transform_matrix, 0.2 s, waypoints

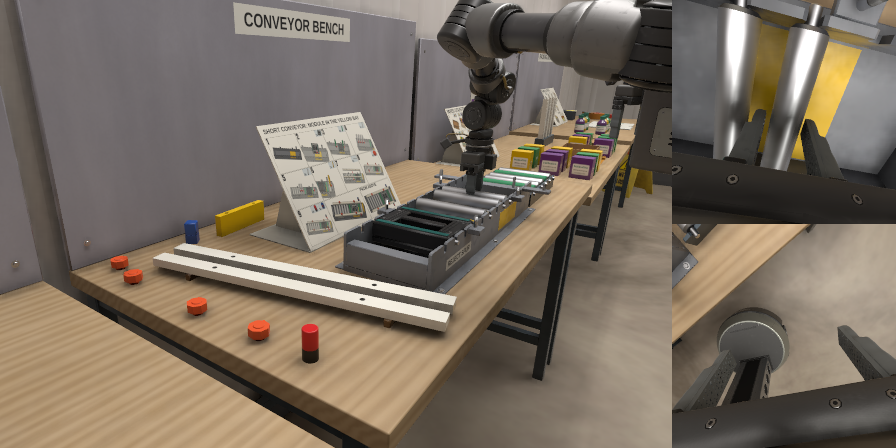R 411 -340 1048, 0 0 -100, 0 -100 0, 110. L 559 56 890, 0 0 -100, 40 -92 0, 39. Base. Camera -265 966 1214, 81 -48 -33, -51 -86 1
right matrix: 1.000 -0.001 0.004 0.411 -0.001 -1.000 0.002 -0.340 0.004 -0.002 -1.000 1.048; gripper: 0.110
left matrix: 0.918 0.397 -0.002 0.559 0.397 -0.918 0.002 0.056 -0.001 -0.002 -1.000 0.890; gripper: 0.039
base: 0.000 0.000 0.000

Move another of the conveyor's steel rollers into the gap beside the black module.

left matrix: 0.918 0.397 -0.001 0.559 0.397 -0.918 0.001 0.056 -0.001 -0.002 -1.000 0.890; gripper: 0.000
